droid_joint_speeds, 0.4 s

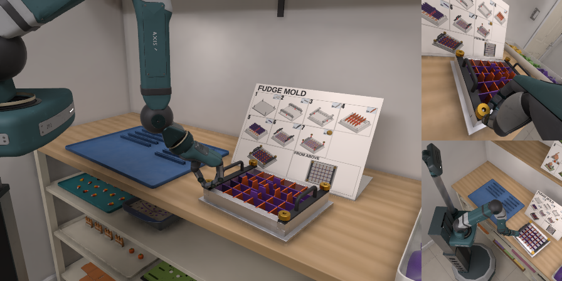R joints -10 47 133 -40 23, 484 104 913, 3 25 -97, 99 -14 0, 2, tips 14 38 122, 17 63 126, 5 46 118. Torso joints 780. Base. Camera 437 -696 1309, 6 94 -33, 100 -7 0

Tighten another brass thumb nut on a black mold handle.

[0.01, 0.03, 0.03, -0.13, 0.22, 1.00, -0.006, 0.002, 0.004, -0.001, -0.003, -0.002, 0.000, 0.001, 0.003, 0.000, 0.000, 0.000, 0.002]
